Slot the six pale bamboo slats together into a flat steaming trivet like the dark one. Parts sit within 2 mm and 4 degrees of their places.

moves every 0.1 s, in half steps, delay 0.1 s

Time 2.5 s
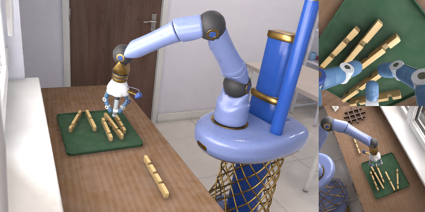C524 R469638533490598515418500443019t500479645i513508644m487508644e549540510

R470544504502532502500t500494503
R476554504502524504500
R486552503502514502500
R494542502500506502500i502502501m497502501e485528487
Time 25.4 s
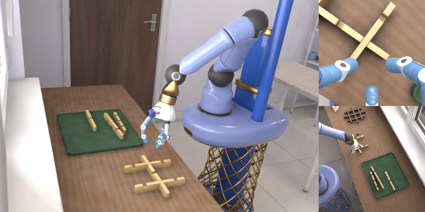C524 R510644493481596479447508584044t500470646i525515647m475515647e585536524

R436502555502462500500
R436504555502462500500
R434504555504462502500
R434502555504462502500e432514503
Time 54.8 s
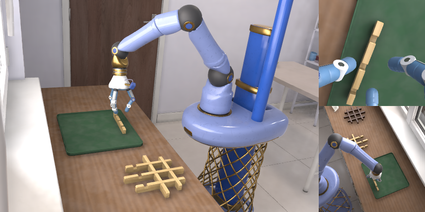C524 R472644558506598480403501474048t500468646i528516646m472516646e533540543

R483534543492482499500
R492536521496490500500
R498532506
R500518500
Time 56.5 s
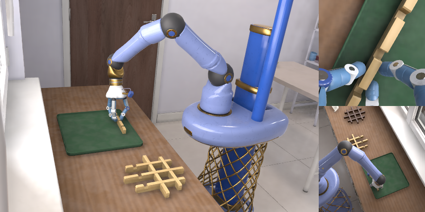C524 R469660566509597476407500463020t500482646i515509646m485509646e519549549

R500476500i489492493m512492493
R502454496i495493497m505493497e522480494
R509438481500496500500t500513494i497492497m503492498
R514434469502492498500
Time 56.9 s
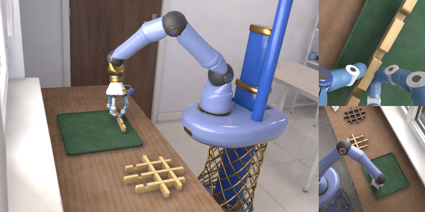C524 R469655565509597476407499463008t500484646i506507643m493507642e522547549

R515452465500490498500i497491497m503491497
R514480467500490500500
R508494477
R503498492500498498500i498491496m502490496
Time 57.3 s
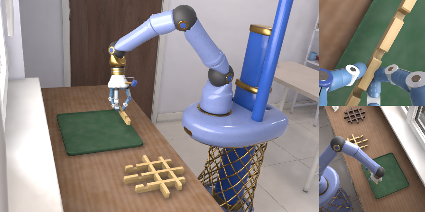C524 R472645558511597477410500457008t500484646i507507643m493507643e529541547

hold
hold
R503492492506500504500i499491497m501490497
R505486484515500509500
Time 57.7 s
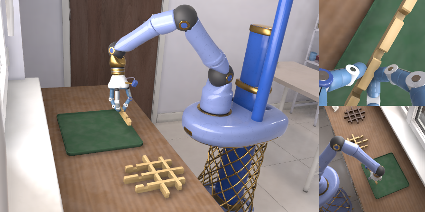C524 R473644557512597477410500456008t500484646i507506643m493506643e530541547

R510478475525500512500
R512474471531502514500t500514493i500490498m500490498e566486447
R513470465533502516500
R515470465535502515500
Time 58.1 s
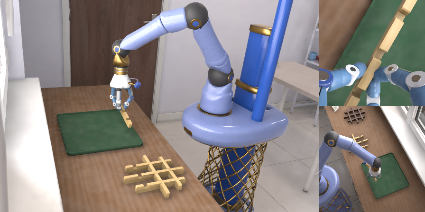C524 R474640553503600493410500456008t500484646i507506643m493506643e540537539

R516474467535502515500i501490498m499490498
R515476465535500515500
R515476465537500515500
R515478465535502515500e565544429
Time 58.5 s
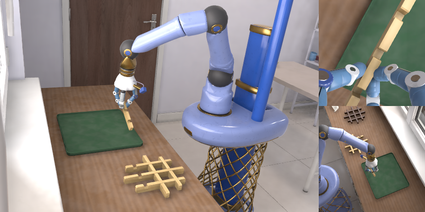C524 R477634546491598519410500457008t500483646i507506644m493506643e556538527

R513482463535502517500e563554429
R513486463535502515500
R513490465537502515500
R513494465537502515500
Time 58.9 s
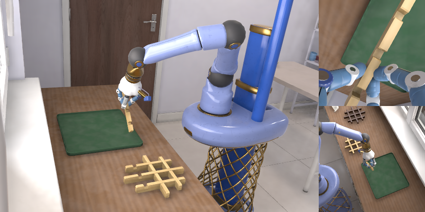C524 R480630539480588544409500459008t500483646i507506644m493506643e569548513

R513498465535502515500
R514504469535502513500
R514504469535500513500t500515492m498490498
R514504467535500515500
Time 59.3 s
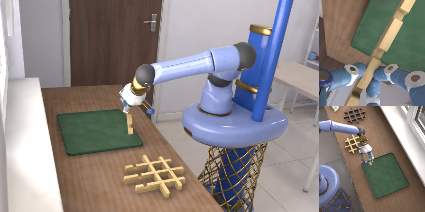C524 R483629532472570566408501460008t500483646i507506644m493506643e578564502

R514502467535502515500
R512504467535502513500e516588475
R512508471533502514500
R512514473531502512500
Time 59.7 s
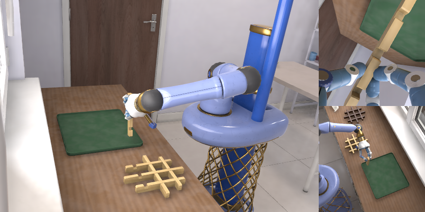C524 R486628525466546582408501461008t500483646i507506644m492506644e583582495

R507526483521500508500t500513494i492494494m508494494
R500534494508500503500
R500522500
hold
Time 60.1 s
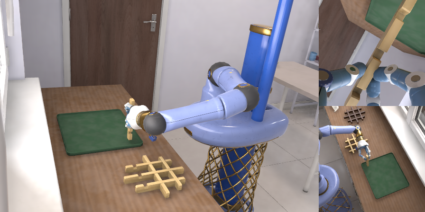C524 R487633521464530588408501462007t500483646i506506643m494506643e584595493

hold
Ri494493495m506493495
R500500500
R500504500
R498508500502502500500
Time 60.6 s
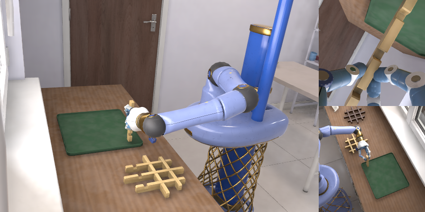C524 R487634521464531588408501462007t500484646i506507643m494507643e584595493

R498510500
R500510500502502500500t500509496i496494497m504494497
Rt500503499i499498499m501498499
Rt500499500i501500500m500501500
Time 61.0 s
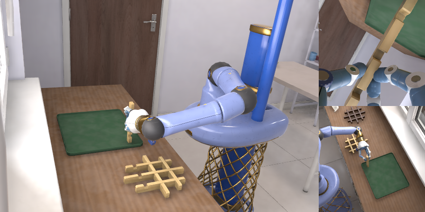C524 R487636521465529589407502463007t500484646i506507643m493507643e582597493

Rt500499500i502501500m499501500
Rt500498500i502501500m499501500
R500500502t500498500i502501500m498501500
Rt500494500i507503501m493503501
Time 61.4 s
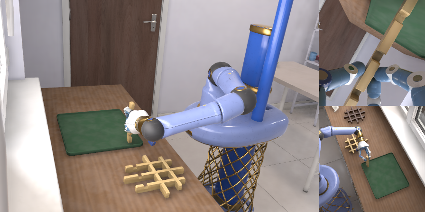C524 R487636521465529589407502463011t500481647i508508643m492508643e582597493

Rt500489500i514506503m486506503
Rt500485500i519509503m481509503
Rt500487500i518509502m482508502
Ri513506501m487506501
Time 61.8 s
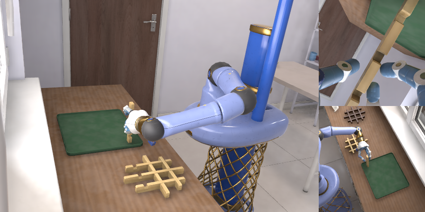C524 R487636522465529589407502463035t500471647i519513645m481513645e582597493

Rt500496500
hold
hold
Ri501500500
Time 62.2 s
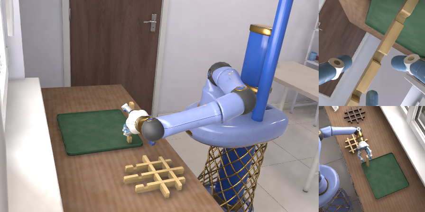C524 R487636522465529589407502463058t500462647i532519646m468519646e582597493

Rm499500500
hold
hold
hold
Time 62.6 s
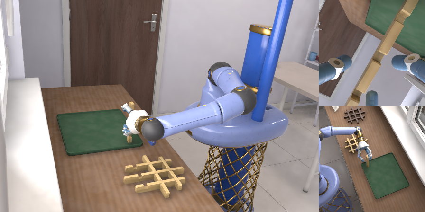C524 R487636522465529589407502463059t500462647i532519646m468519646e582597493

R498494502492500499500t500499500i502501500m499501500
R498486502484500495500t500497500i503502500m497502500
R496480504475498492500t500496500i503502500
R496476504469498488500t500498500
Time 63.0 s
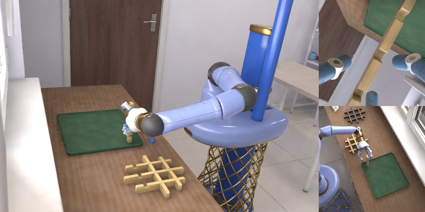C524 R487635522466535587407501463062t500461647i533519646m467519646e582593493

R496476506465500487500t500497500i503502500m497502500e493422517
R494476506465500487500
R494478506465498487500t500496500i503502500m497502500
R496482504465498487500
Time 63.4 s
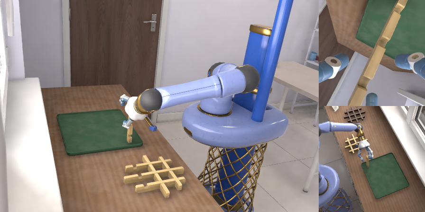C524 R486631523469558575407501462069t500458647i536521646m464521646e581576497

R496484504465498487500i503501500m497501500
R496488504465500485500m498501500
R496490504465500485500t500499500
R498494504465498487500
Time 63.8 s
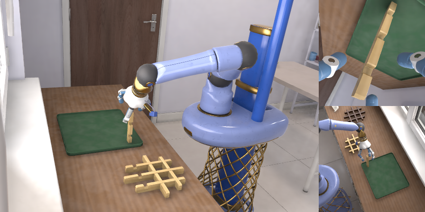C524 R485628523476579556408500461074t500455647i539522646m461523646e577559504

R498496504465498487500e475444542
R498496504465500485500
R498498502465500485500
R500498504465498485500
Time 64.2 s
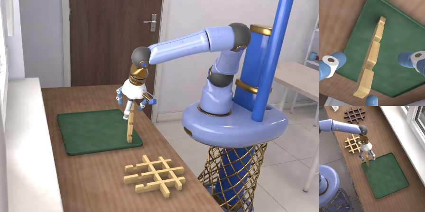C524 R485628523485593533408500460075t500454647i540523646m460523646e571546514

R500498504465498485500
R498498504465500485500
R498498502465500485500
R498500504465498485500
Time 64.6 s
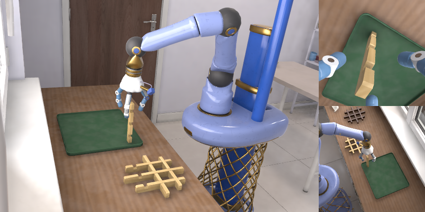C524 R485628523496600507409500460076t500454647i540523646m460523646e563537525

R498500506467498484500e459486537
R496498504465500485500e458492533
R498500504465500485500
R498500504465498485500
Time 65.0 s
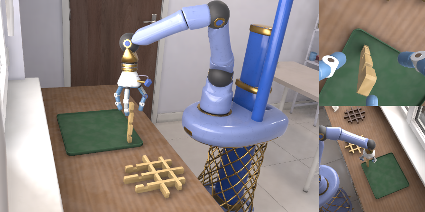C524 R485628523508598481409500459076t500454647i540523646m460523646e554533534

R498500504465498485500
R498502504465500485500
R498504504465500483500
R498504506465498483500t500501500i499500500m501500500
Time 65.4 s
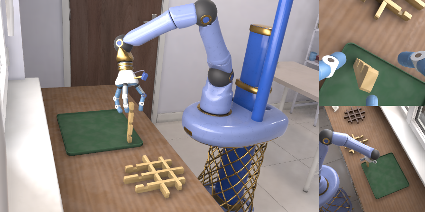C524 R485628523519588457409499458076t500454647i540523646m460523646e544534541

R498506506465498485500
R498508506467500484500t500502500i498499500m501499500e445532514
R498510506465500483500t500504500i495497500m505497500
R498512504465498483500t500502500i498499500m501499500
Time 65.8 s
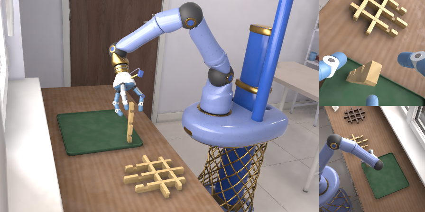C524 R485628523529571436409499458074t500455647i539522646m461523646e532539545

R496514506465498485500t500503500i497498500m503498500
R496518506465500485500t500507499i492495499m508495499
R498518506467500482500t500502500i498499500m502499500e443546540
R498518506467500482500t500506499i492496499m508496499e446544556
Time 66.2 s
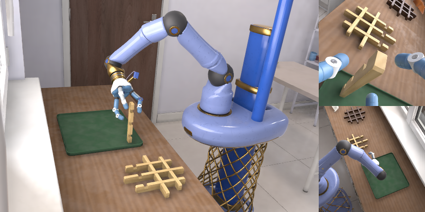C524 R485631524537548421410499457065t500460647i535520646m465520646e519549550

R498518506465500485500t500499501i502501501m498501501e447546566
R498518506467500484500t500501500i500500501m500500501e451548566
R498516506469500484500i502501501e458552559
R498516504469500484500t500501500e464556553
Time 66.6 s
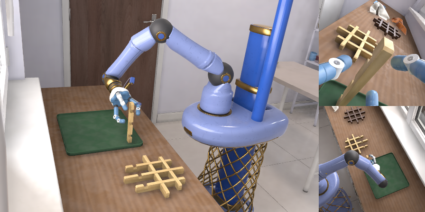C524 R485634525542522412410500457059t500462647i532518646m468519647e508559563

R498512502475500490500e473546540
R500508502483500493500e484530527
Re493516515
R500500502498500498500
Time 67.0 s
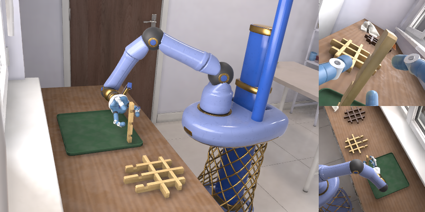C524 R484636525544503410410499456059t500463647i532519647m468519647e502569572

hold
R500500500
Rt500503500i497499500m503498500
R504500500500498500500t500509500i493496500m508495500
R506500502t500512500i489494500m511494500e501496510
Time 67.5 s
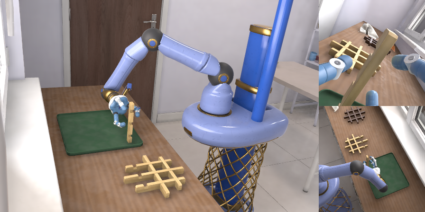C524 R484636525544500410410500456058t500464647i532518647m468519647e502569573

Rt500512500i490494500m511493500e501496512
Rt500512500i489494500m511493500
Rt500512500i489494500m512493500
Rt500502499i498499499m503498499
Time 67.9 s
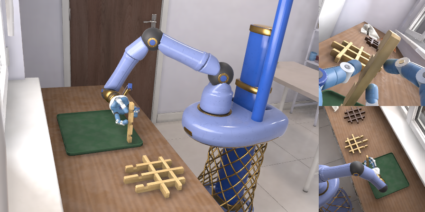C524 R485636526545500410410500455031t500478647i521512647m480511647e502569575

Rt500506498i492495497m509495496
Rt500510495i488492493m513492492
Rt500514494i484490491m516490490
R500498500i489492493m511491493
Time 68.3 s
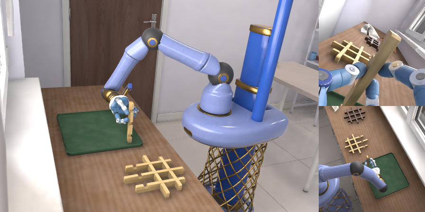C524 R485636526545500410410500455017t500483646i514509645m487508646e502569575

R500486500502500500500i492493495m508492494e505486512
R500472500e512474523
R502468502508500503500e517464519
R500474500513500507500e521458508
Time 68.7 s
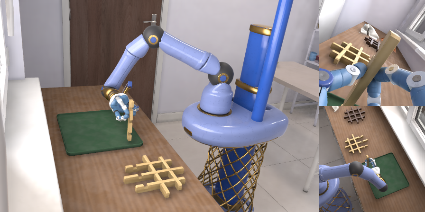C524 R485633526545501410410500455008t500484646i507507643m494507643e503566577

R500480500513498507500
R500488500508498505500
R500494500504500502500
hold
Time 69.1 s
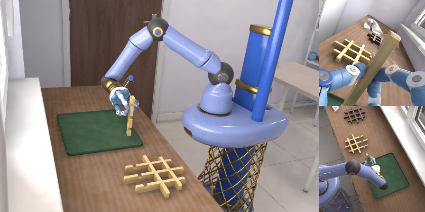C524 R485629526545510411411500455008t500484646i507507643m494507643e507559578

hold
hold
R505498486508500503500
R510498469517500507500
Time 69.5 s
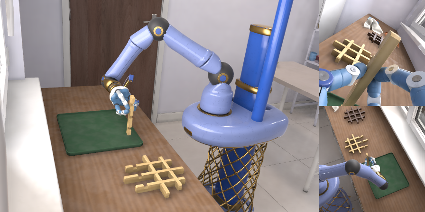C524 R485629525544511411411500455008t500484646i507507643m494507643e507558577

R515494453525500512500
R514492443531502514500
R518490439535502515500
R517490437537500515500
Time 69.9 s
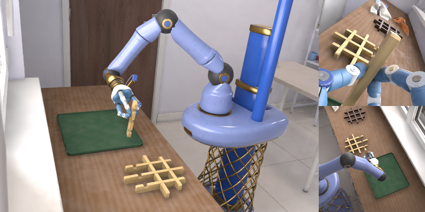C524 R488629514542533415410501456008t500484646i507507643m494507643e514549570

R517490437537500515500
R515492437535502515500
R515494437535502515500
R517498437535500515500
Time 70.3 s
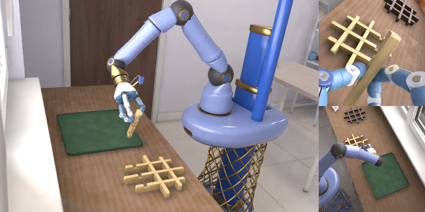C524 R492628501537559428410503457008t500484646i507507643m494507643e526538560

R519504436537500515500
R521508436537500515500
R519514434537500515500
R517518437535500515500
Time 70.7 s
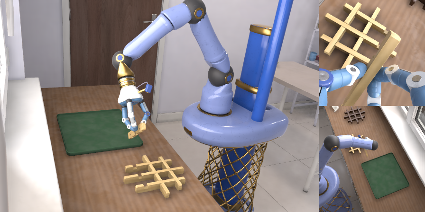C524 R496630487529580447410505457008t500484646i507507643m494507643e537534550

R517522437535500515500
R519526434535500513500
R519528434535500513500
R519530434535500515500
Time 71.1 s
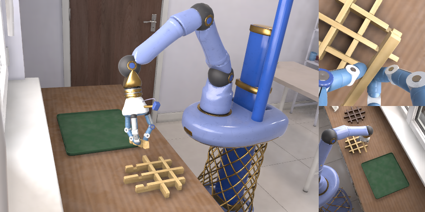C524 R499636474520594471409507458007t500484646i507507643m494507643e543537537

R517530437535500515500
R516534439535500513500e526568416
R512546451529498510500e519572426
R511556463521498508500
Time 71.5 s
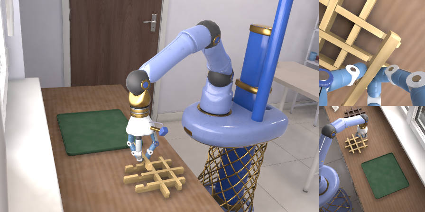C524 R503643460511599497409509460007t500484646i507507643m494507643e548549519

R507550483
R504540496502500502500
R500520502
hold
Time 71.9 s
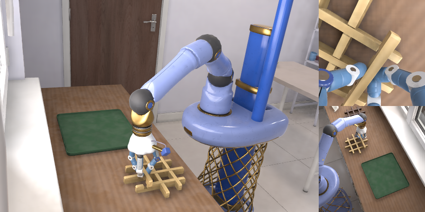C524 R504653457508600504409509460007t500484646i507507643m494507643e549559511

hold
hold
R498502498502502500500
R498506496502502502500
R498510496
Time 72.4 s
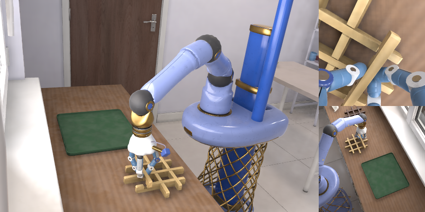C524 R504654457508600504408509461007t500484646i507507643m494507643e549560511

R500512496502500502500
R500514498
R500518500
R498518500
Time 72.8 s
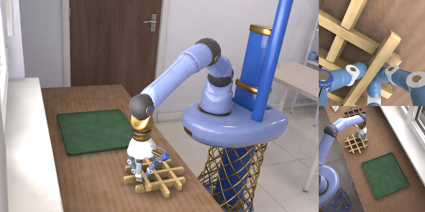C524 R503656456507600506408508461007t500484646i507507643m494507643e549562509

R498516500
R500510500
hold
hold
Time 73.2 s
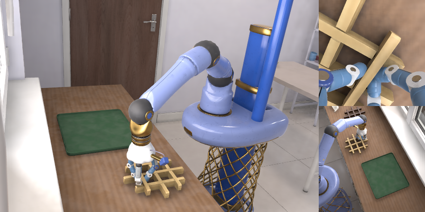C524 R503660456507600506408508461007t500484646i506507643m494507643e548564509

R500496500
R498492500
hold
hold
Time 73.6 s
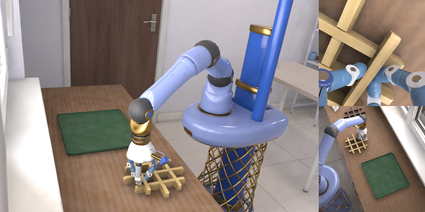C524 R503659456507600506408508461007t500484646i507507643m494507643e548564509

hold
R498502500
R498504502
hold
R498502500
R498500496
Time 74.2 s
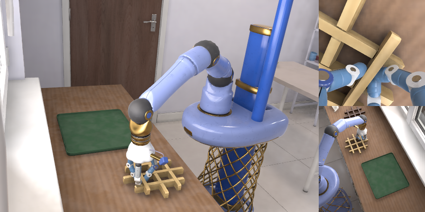C524 R503659457507600506408508461007t500484646i507507643m494507643e548564509

R502500496
R504500498
R504500502
R502500504
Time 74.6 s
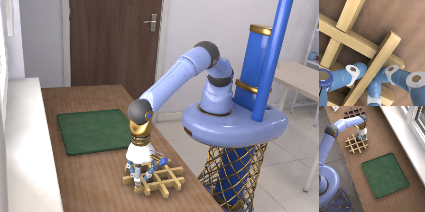C524 R503660456507600506408508461007t500484646i506507643m494507643e548565508

R500502504
hold
R498502500
R498504500
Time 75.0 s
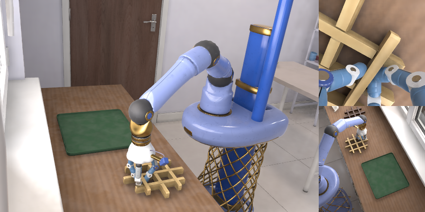C524 R503660457507600506408508461007t500484646i506507643m494507643e548564509

hold
hold
Rt500510496i495495497m505494497
Rt500503499i498498499m502498499
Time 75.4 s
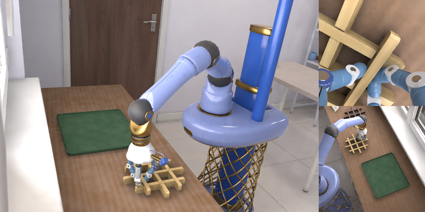C524 R503660456507600505408508461007t500484646i506507643m494507643e548564509

Rt500499500i501500500m499500500
Ri501501500m499501500
Rt500499499i502501500m498501500
Rt500499499i503502500
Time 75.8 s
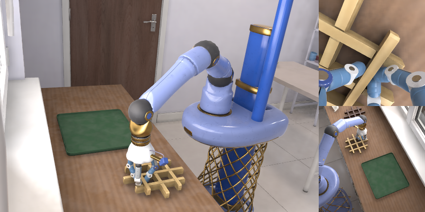C524 R503660456506600505408508461009t500482647i507507642m493507643e548564509

Rm498501500
Rt500499500i503502501m497502501
Ri504502502m497502501
R500502500m497502501
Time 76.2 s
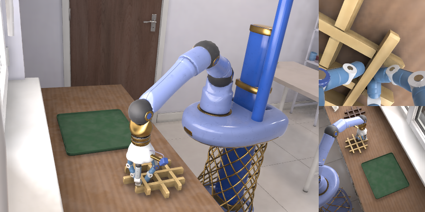C524 R503660457506600506408508461011t500481646i507508641m493508642e548564509

R500500500i505502502m496502501
R500498500
R500494502i505502502
R500484502i505502502m497502501
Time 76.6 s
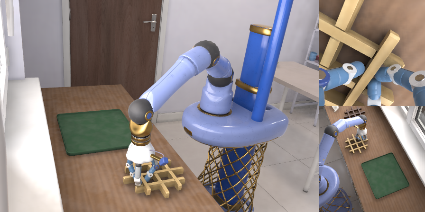C524 R503660457506600506408508461014t500480646i509509642m491509642e548564509

R500472502t500501501i508501505m492501505
R498470504498500500500t500502499i503499502m496499502
R499476510496500502500t500501500i503500502m495500503
R497488516496500506500t500505500i497497500m502497501
